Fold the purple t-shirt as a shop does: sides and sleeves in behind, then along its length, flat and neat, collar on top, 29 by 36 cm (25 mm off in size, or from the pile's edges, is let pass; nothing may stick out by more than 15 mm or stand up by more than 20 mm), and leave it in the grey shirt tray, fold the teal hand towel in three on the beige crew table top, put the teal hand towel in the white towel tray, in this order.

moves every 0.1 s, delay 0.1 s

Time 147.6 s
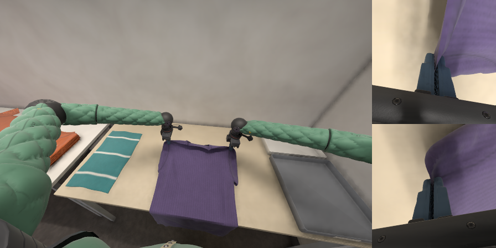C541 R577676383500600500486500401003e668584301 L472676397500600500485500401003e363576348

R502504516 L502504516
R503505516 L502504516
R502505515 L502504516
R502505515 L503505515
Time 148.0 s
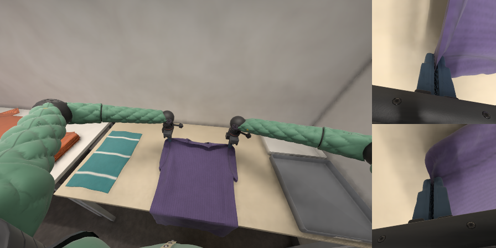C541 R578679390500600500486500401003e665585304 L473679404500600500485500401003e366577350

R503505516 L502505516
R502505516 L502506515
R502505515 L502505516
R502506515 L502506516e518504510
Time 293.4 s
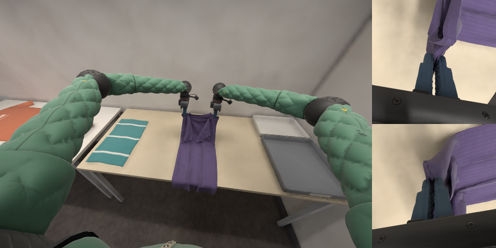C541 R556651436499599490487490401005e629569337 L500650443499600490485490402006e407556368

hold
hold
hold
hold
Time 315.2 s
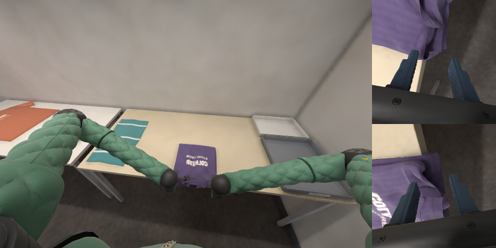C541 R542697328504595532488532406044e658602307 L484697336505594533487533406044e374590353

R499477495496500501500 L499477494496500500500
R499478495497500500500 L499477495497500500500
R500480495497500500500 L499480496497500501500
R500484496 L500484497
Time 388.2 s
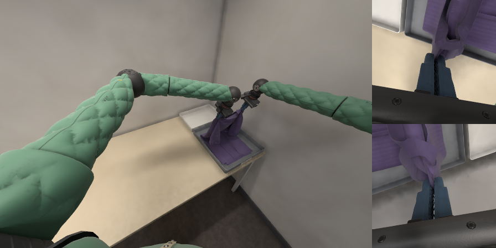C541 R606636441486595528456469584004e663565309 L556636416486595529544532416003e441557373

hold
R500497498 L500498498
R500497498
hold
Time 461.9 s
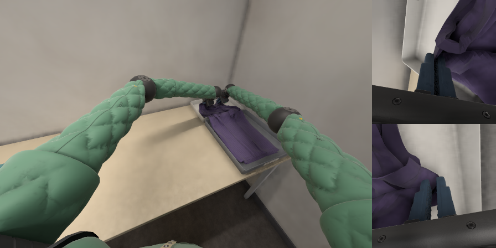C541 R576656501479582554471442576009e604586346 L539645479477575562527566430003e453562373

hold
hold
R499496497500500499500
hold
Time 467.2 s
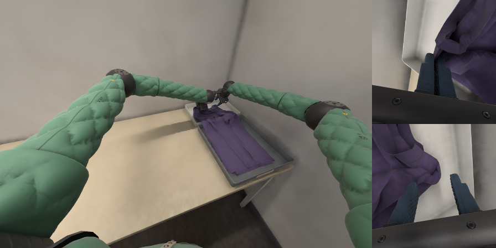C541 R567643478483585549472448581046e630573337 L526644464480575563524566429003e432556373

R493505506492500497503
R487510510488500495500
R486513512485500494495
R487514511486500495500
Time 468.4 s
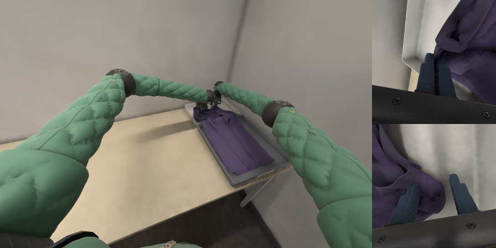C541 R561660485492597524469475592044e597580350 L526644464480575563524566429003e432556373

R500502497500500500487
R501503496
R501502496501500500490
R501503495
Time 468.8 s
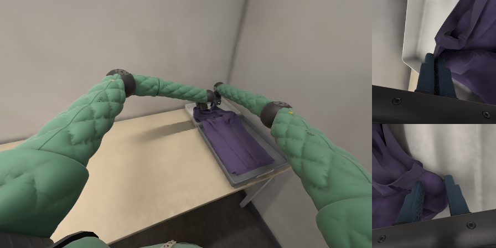C541 R561661485492597523469476592030e596581350 L526644464480575563524566429003e432556374

R501502494501500500495
R502503493
R502503494500500500494e485506502
R502503493
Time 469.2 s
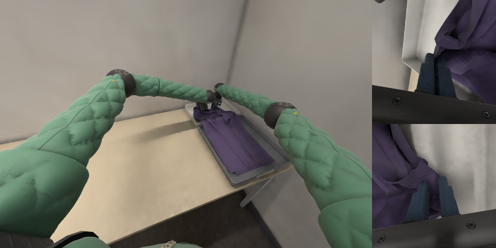C541 R562662484492597524469475592014e600581349 L526644464480575563524566429003e432556374

R501503494500500500497
R501502494
R501502495
hold
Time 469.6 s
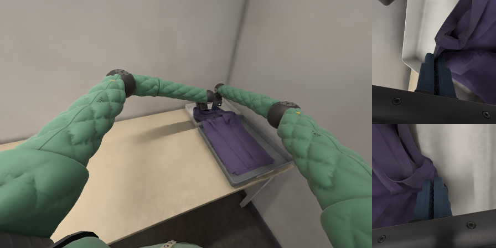C541 R562662482492597524469475592003e602580349 L526644464480575563524566429003e432556373

hold
hold
hold
hold
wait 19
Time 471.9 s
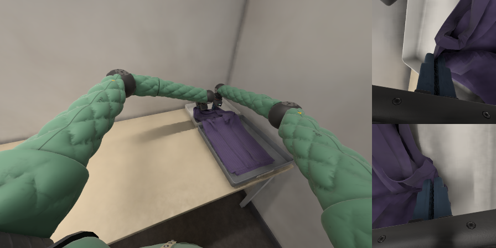C541 R563662481492597524469475592003e603580348 L526644464480575563524566429003e432556373

hold
hold
hold
R500502497
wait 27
R500495498501500500500
R501488498503500501500
R502481499505500502500
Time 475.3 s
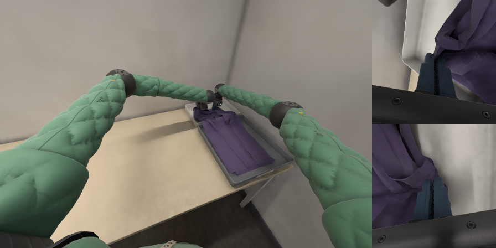C541 R563661481492597524469474591003e604580348 L526644464480575563524566429003e432556373

R503475499507500502500 L499497498
R504474499508500503500 L499496498
R508477499509500503500e511498497 L498496499
R512480501510500504500 L498495500499500500500
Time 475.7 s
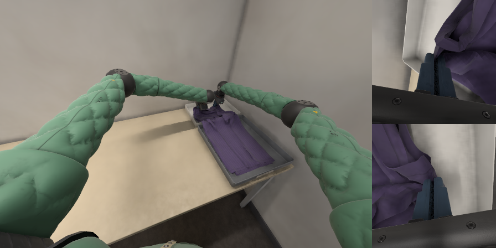C541 R564653481489593534470464588003e613577345 L526644464480575563524566429003e432556373

R515480502511500504500 L498495500
R519481501512500504500 L498493500499500499500
R519481501512500504500 L497493500499500499500
R518483501511500504500 L497493500498500499500
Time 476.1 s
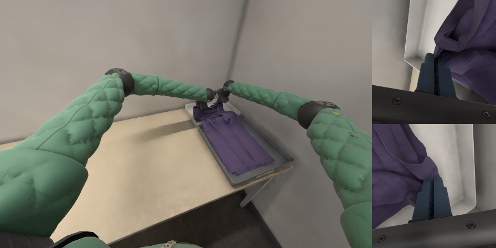C541 R571645482484586548472449582003e625574339 L525642464480576562525565428003e431555373

R515485501510499504500 L497494500
R511488500508499503500 L497495500
R507492500505500502500 L498496500
R502495499 L499497499
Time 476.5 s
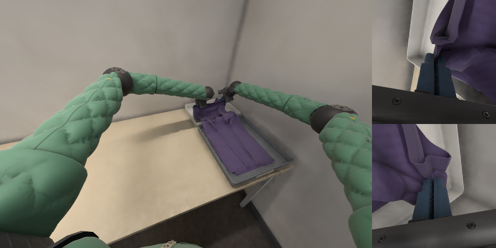C541 R577640483480579558474438574003e635575334 L524640465481577560525563427003e429555373

R501497499
hold
hold
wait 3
R499498500 L499498500
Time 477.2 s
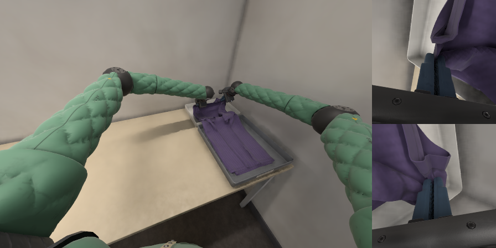C541 R578640483479578559475437574003e636575333 L525640465481577560525563427003e429554373

R500498501 L499498501 B499501499
R500498502 L500498502 B497503499
R500498503 L500498502 B495505498
R499497504501499499500 L500498503500499500500 B494506497
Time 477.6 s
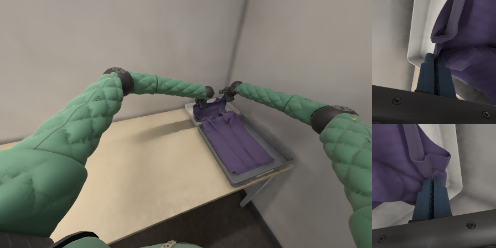C541 R578640484479578559475437574003e635575333 L525640466480577560525563427003e430555373

R500497506 L501498505 B493507497
R501497508e478506513 L502499507500499500500 B492508497
R501498509500499500500 L501499508 B491509496
R502497509 L502499508500499500500 B491510495
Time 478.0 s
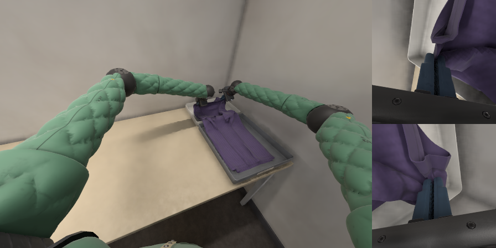C541 R579640487479578559474437573003e633575336 L526640469480578560526563427003e432555374

R502498509500499500500 L502498508 B490511495
R502497511 L503498509500499500500 B489512495
R501498511 L502498510e523509501 B488512495
R501497511500499499500 L502497510500499500500e523510500 B488512494
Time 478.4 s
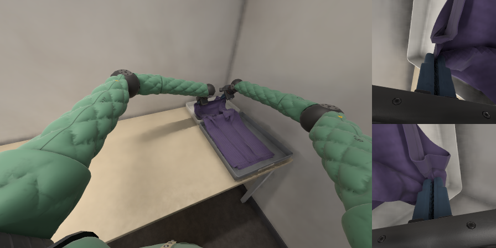C541 R580640492478578559473437573003e628576338 L527640472479578559527563427003e436557374

R502498511 L503497510501499500500e522513500 B488512494
R502497512501499500500 L503499509 B488513494
R502498511501499500500 L502499510500499500500 B488512495
R501497511 L502498510500498500500 B489512495
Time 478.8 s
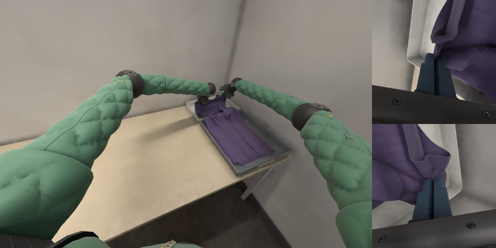C541 R581640498477578558472437572003e622577341 L529640477478578559527563427003e441557374

R501496509500499500500 L502498508 B490511495
R501497508 L502498508 B490510495
R502497508 L501498508 B490510496
R500495507501499499500 L502498506500499500500 B492509496
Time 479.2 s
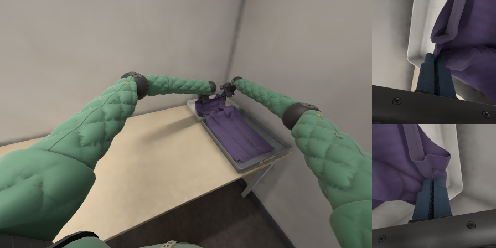C541 R583640502476578558471437572003e615579344 L530640481477578559529563428003e446559374

R499495505 L500498505 B493507497
R501497503 L501499504 B494506498
R500497502 L500498503 B495505498
L500497501 B497504498
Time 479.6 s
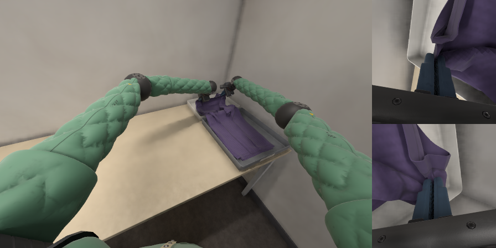C541 R583640505476578558470437572003e609579346 L531640484477578558529563428003e449560373

R499496499 L499498501
hold
hold
hold
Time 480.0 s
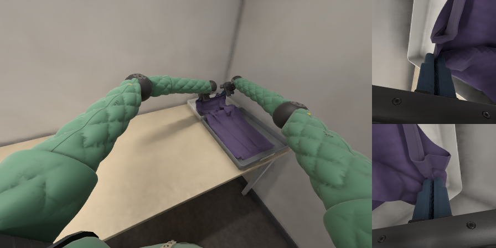C541 R583640506476578558470437572003e607579347 L531640485477578558529563428003e449561373

hold
hold
R498495496 L498498498
R498494496 L498497498
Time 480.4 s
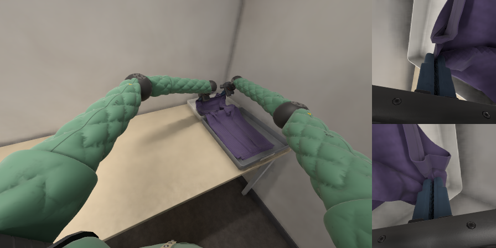C541 R583640506476578558470437572003e607579347 L531640484477578558529563428003e449561373

R499489496e471499509 L499492498e514505499
R499481497e471490509 L499483499e514497499
R499473496e472484509 L499475499e513491499
R499469496e473482509 L498471498e513489499
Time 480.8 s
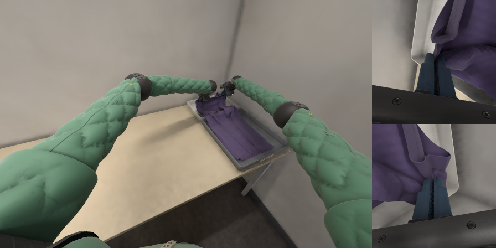C541 R583639506476578558470437572003e607580346 L531639484477578558529563428003e449561373

R499471496e471483509 L499474498e514490499
R499473497e469483510 L499476499e515490499
R499476497e469484510 L499479499e515492499
R499475497e470483509 L499477499e514490499
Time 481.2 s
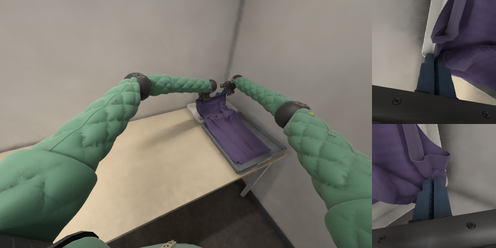C541 R583638506476578558470437572003e608580346 L531638484477578558529563428003e448561373

R498474497e471482509 L499477498e514489499
R499476496e470485509 L498479498e514492499
R499478496e468487510 L498481498e515494499
R499484496e466489510 L498486499e516497498
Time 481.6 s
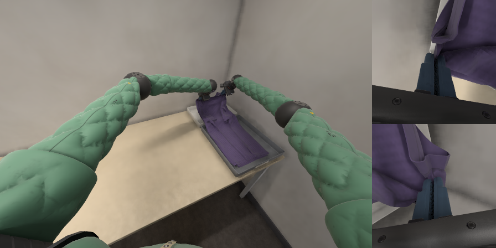C541 R583638505476578558470437572003e608579346 L531638484477578558529563428003e448561373

Re467495510
L499498499
L499498499
hold
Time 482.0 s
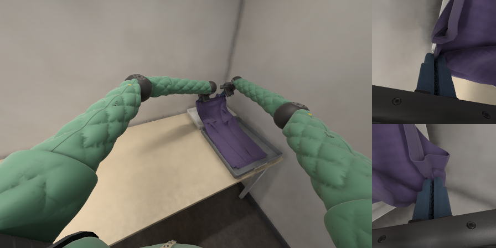C541 R583640506476578558470437572003e608580346 L531640484477578558529563428003e449561373

hold
R499494496
hold
R500491493 L500494495
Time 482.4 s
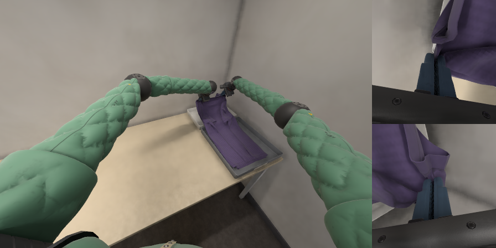C541 R583640505476578558470437572003e608580346 L531640484477578558529563428003e448561373

R502486489 L502489490
R507478482499500499500 L506480482499500500500
R508472476 L509474476498500499500
R510467470498500499500 L511469471498500499500
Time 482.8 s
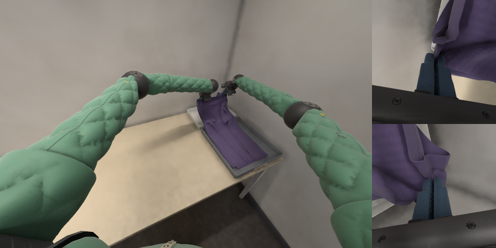C541 R585635500476579557469438572003e616578343 L533635479477578558529562427003e446558372

R510467468498500499500e523487490 L511468468498500499500e504488500
R510469469497500499500 L511471468497500499500e507488500
R510473470497500499500 L510474470496500499500e506490499
R510478471496500499500 L510480472496500499500
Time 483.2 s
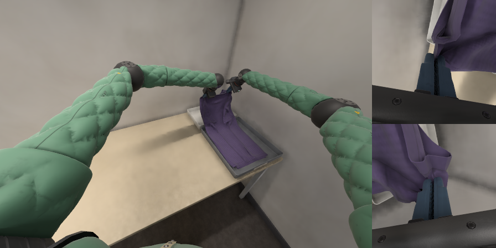C541 R589623489478580555469441574003e633569335 L538623467478580555530559425003e442549373

R510481472495500498500 L510482472495500498500
R510484471494500497500 L511485471494499498500
R511483469493500497500 L511484469493500497500
R512485468492500497500 L511484468493500497500
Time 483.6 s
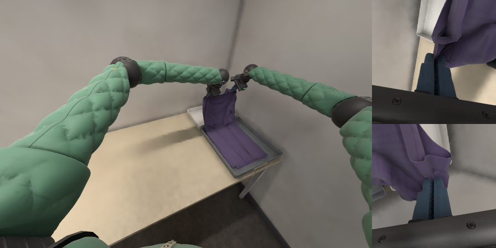C541 R594616477480585550467447578003e643564328 L543616455480585549532553422003e440545373

R511485469492500497500e505491497 L510485469492500497500e507501500
R509487472492500497500 L509488473492500497500
R509488475493500497500 L508489476493500497500
R506492482495499498500 L505493482495500498500
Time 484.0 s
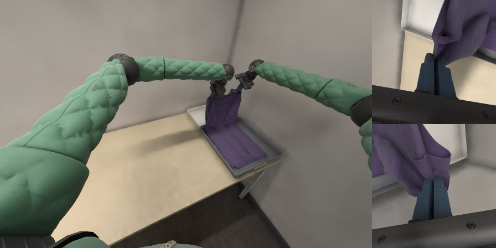C541 R599611466484590540466456583003e650558323 L547611444484590540534543416003e439542373

R503495488496500498500 L503495488497500499500
R501497493 L501497493498500499500
R499497497499500500500
hold
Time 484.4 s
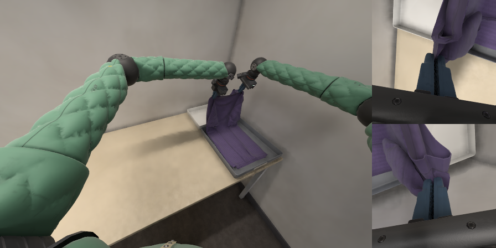C541 R600610461486592536465461585003e652557321 L549610440486592537534539415003e438543373

hold
hold
hold
hold
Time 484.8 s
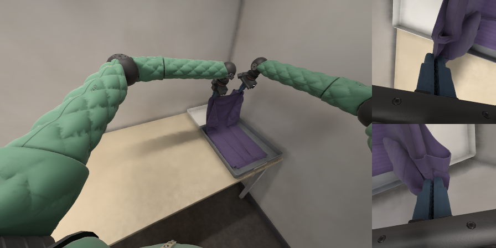C541 R600610461485592536465461585003e652557321 L549610440486592537534539415003e438543373

hold
hold
hold
hold
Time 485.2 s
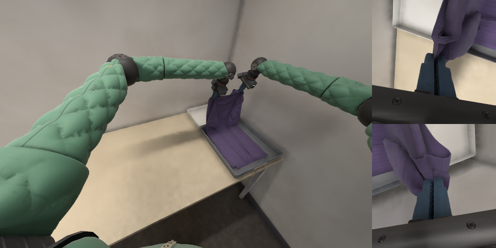C541 R600610461485592536465461585003e652557321 L549610440486592537534539415003e438543373

hold
hold
hold
hold
hold
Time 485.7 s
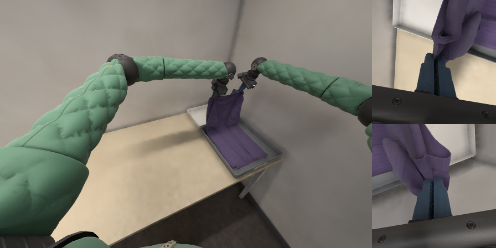C541 R600610461485592536465461585003e652557321 L549610440486592537534539415003e438543373

hold
hold
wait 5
R499501496 L500502496499500500500
R500506492499500499500 L502506493
